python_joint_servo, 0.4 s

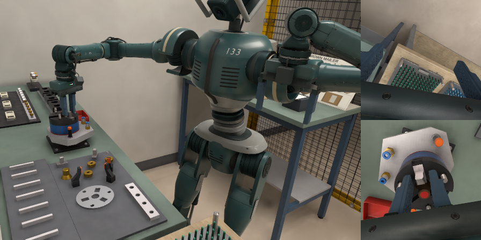R joints 58 78 -56 103 -96 94 -81, 409 -433 132, 0 0 -100, 97 24 0, 26. L joints 131 80 -94 136 -57 109 -118, 253 291 302, 0 0 -100, 0 100 0, 110. Torso joints 466. Base. Camera 934 519 536, -72 -58 -38, -64 76 6
right.servo_j([1.017, 1.361, -0.977, 1.789, -1.668, 1.642, -1.419])
right.gripper.move(0.026)
left.servo_j([2.292, 1.393, -1.639, 2.382, -0.996, 1.902, -2.056])
left.gripper.move(0.110)
torso.move(0.466)
base.move(0.000, 0.000, 0.000)

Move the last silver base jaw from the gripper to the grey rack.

right.servo_j([1.004, 1.361, -0.984, 1.789, -1.676, 1.621, -1.416])
